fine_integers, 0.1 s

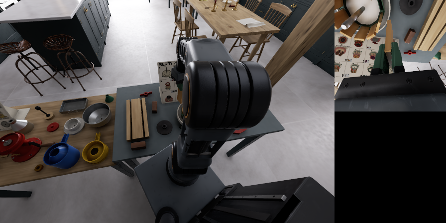R 337 -178 1096, 1 0 -100, 10 100 0, 9. Base. Camera 0 127 1522, 48 -31 -82, -55 -84 0
33667,-17789,109621,1490,31288,23,936,0,0,0

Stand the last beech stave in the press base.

30606,-20119,108308,1017,31442,-10,36,0,-5,0
